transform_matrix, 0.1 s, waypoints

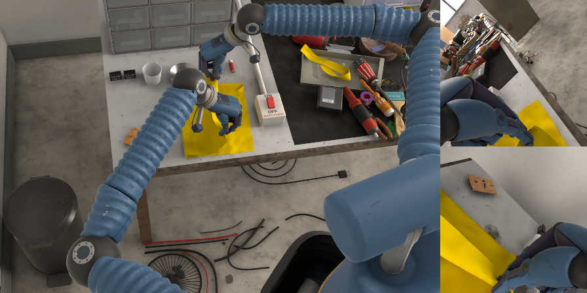R 705 -433 89, 0 0 -100, 73 68 1, 0, tips 15 29 145, 15 43 143, 6 35 78, -10 35 58. L 565 -286 88, 0 0 -100, 68 73 0, 0, tips 17 -36 143, 15 -50 142, 6 -37 68, -9 -36 58. Camera 142 472 1370, 27 -47 -84, -82 -57 5
right matrix: -0.680 0.733 0.005 0.705 0.733 0.680 0.004 -0.433 0.000 0.006 -1.000 0.089; gripper: 0.000; thumb: 0.015 0.029 0.145; index: 0.015 0.043 0.143; middle: 0.006 0.035 0.078; ring: -0.010 0.035 0.058
left matrix: -0.730 0.684 0.001 0.565 0.684 0.730 0.001 -0.286 0.000 0.002 -1.000 0.088; gripper: 0.000; thumb: 0.017 -0.036 0.143; index: 0.015 -0.050 0.142; middle: 0.006 -0.037 0.068; ring: -0.009 -0.036 0.058

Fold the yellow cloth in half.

right matrix: -0.681 0.731 -0.039 0.681 0.732 0.680 -0.035 -0.456 0.000 -0.052 -0.999 0.055; thumb: 0.018 0.070 0.137; index: 0.023 0.008 0.119; middle: 0.007 0.035 0.076
left matrix: -0.734 0.679 -0.003 0.538 0.679 0.734 0.001 -0.311 0.003 -0.002 -1.000 0.055; thumb: 0.019 -0.076 0.134; index: 0.021 -0.017 0.121; middle: 0.006 -0.037 0.066; ring: -0.009 -0.035 0.058
